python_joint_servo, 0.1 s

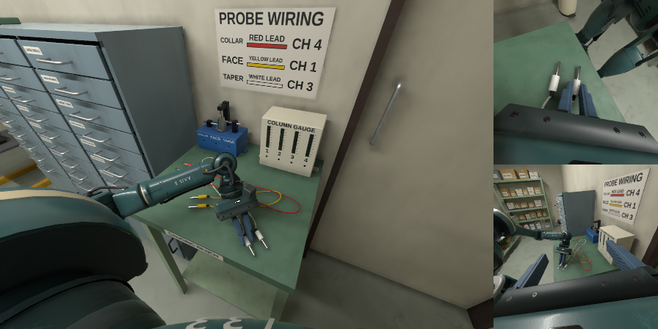R joints 40 31 3 108 -69 85 -40, 438 -159 1172, 12 98 -12, 98 -10 15, 110. L joints 28 49 -36 105 -86 95 -83, 349 190 837, -33 -52 -79, -84 54 0, 13. Torso joints 373. Base. Head 30 38. Camera 104 44 1313, 68 40 -62, 51 -86 0
right.servo_j([0.696, 0.541, 0.049, 1.886, -1.210, 1.491, -0.701])
right.gripper.move(0.110)
left.servo_j([0.496, 0.860, -0.631, 1.834, -1.501, 1.657, -1.454])
left.gripper.move(0.013)
torso.move(0.373)
base.move(0.000, 0.000, 0.000)
head.move(0.531, 0.664)

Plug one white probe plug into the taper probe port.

left.servo_j([0.497, 0.861, -0.631, 1.835, -1.500, 1.658, -1.453])
left.gripper.move(0.000)
